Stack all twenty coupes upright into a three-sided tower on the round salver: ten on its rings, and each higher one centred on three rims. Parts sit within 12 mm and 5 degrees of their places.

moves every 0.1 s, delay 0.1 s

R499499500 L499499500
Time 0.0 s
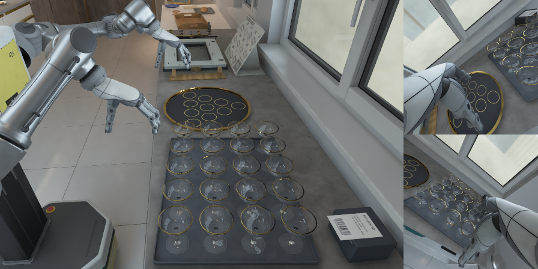C536 R452606408500600500600500507104t509490633i525612635m507613635r489613631e398586330 L470609523500600500400500493104t509510633i525388635m507387635r489387631e398588592

B502503502
B507509506
B515518511
B523528516
B529537521
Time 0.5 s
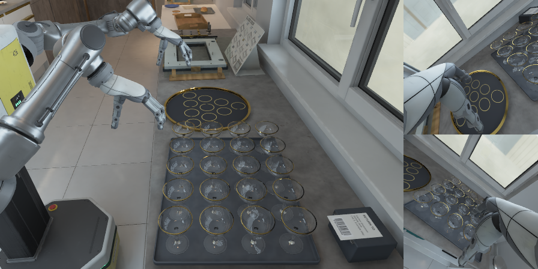C536 R457606415500600500600500509104t509490633i525612635m507613635r489613631e403586336 L472608530500600501400500491104t509510633i525388635m507387635r489387631e398588597

B534543525
B538548529
L497498500 B540552531
B541554532
B542554532
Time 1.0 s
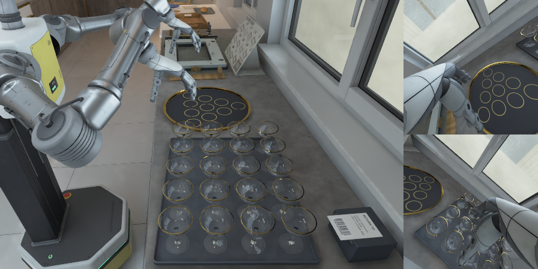C536 R478606457500600500598500519104t509490633i525612635m507613635r489613631e430586369 L481609572500600500402500481104t509510633i525388635m507387635r489387631e401588629

B540552531
R498499500 B537548528
B533542524
B527534520
B520526516
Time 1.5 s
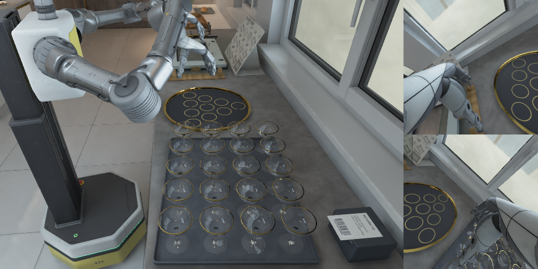C536 R494606501500600499596501529104t509490633i525612635m507613635r489613631e456586409 L486609617500600500404500471104t509510633i525388635m507387635r489387631e400588665

B513516510
B506507504
hold
hold
hold
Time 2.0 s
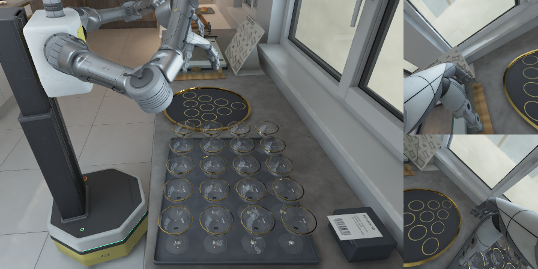C536 R497606510500600500595500531104t509490633i525612635m507613635r489613631e463585422 L486608626500600500405500469104t509510633i525388635m507387635r489387631e399588675

hold
hold
hold
hold
R501499498500501500500 L497497499
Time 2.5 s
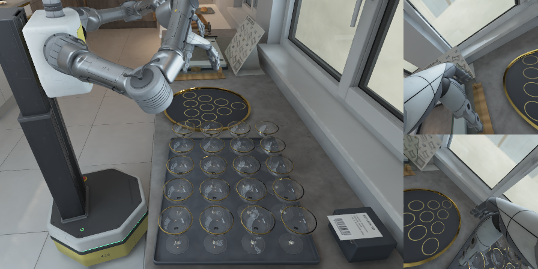C536 R497606511500600500595500531104t509490633i525612635m507613635r489613631e463586422 L487609626500600500405500469104t509510633i525388635m507387635r489387631e400588675

R505499497500502500500 L496495499500501499500
R511500494500504500500 L494492499500502499500
R517501491500507500500 L491490500500503499500
R522502488500509500500 L488485500500505498500
R527503485500511499500 L485481500500506497500
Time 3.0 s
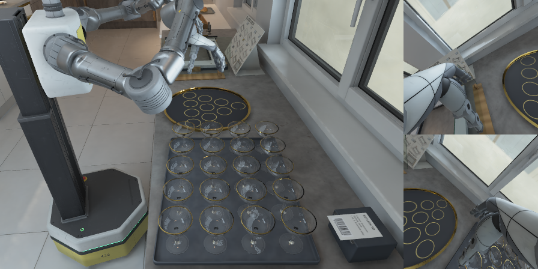C536 R503606508499600500597501524104t509490633i525612635m507613635r489613631e463585421 L484605626501600500404501472104t509510633i525388635m507387635r489387631e398587676

R532504482500514499500 L481479501500507497500
R536503480500516499500 L478477503499508497500
R539503479500517499500 L474476507499510496500
R541503479499517499500 L471475511500512495500
R541502478499517499500 L469477514500513494500
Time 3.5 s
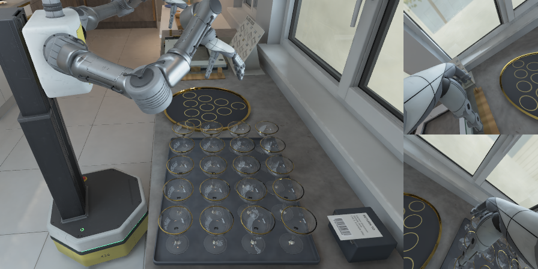C536 R522609498499600501600501497104t509490633i525612635m507613635r489613631e463585421 L474594627508600499401508487104t509510633i525388635m507387635r489387631e387582681

R541502478499518499500 L469481517499513494500
R541505478500518499500e510505515 L471486519499513495500
R542508478500517499500 L473489521499513495500
R541511477499517498500 L476492521499512495500
R538513478499517498500 L477496521499512496500e453493500
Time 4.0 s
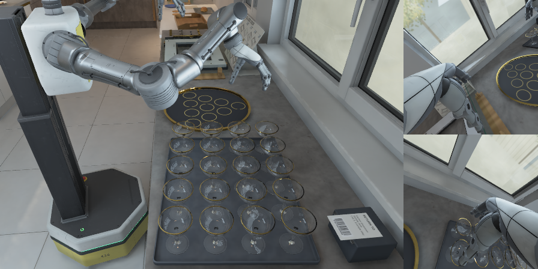C536 R544612486498600501594502467104t509490633i525612635m507613635r489613631e467586428 L460586636519598496402519510104t509510633i525388635m506387635r489387631e360576688

R533516482499515498500 L480495520499511496500
R529520484499513499500 L483495520499509496500
R524521486499511499500 L484494518500508496500
R518524488500509499500 L484497515500508497500
R512525492500506498500 L486498512500507497500
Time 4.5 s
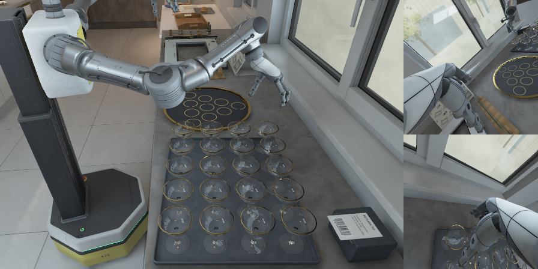C536 R560622477498600500584502445104t509490633i525612635m507613635r489613631e472589436 L451584646525596492407526527104t509510633i525388635m506387635r489387631e337569686

R507526495 L488498510499506497500
R504524498499501499500 L489499509499505498500
R502520499500501499500 L489498508500504499500
R500515500 L490498507500503499500
R499512500 L492498505500503499500
